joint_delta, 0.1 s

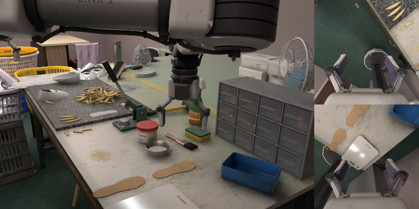R joints 165 91 116 -97 -77 26, 386 -519 223, 0 0 -100, 0 -100 0, 96. L joints 120 0 68 0 -52 0, 680 247 311, 0 0 -100, 0 -100 0, 96. Torso joints 755. Camera -308 -615 525, 92 22 -32, 23 -97 1

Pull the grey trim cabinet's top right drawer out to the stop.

R402385500501622535492 L498501498500500499500 T501
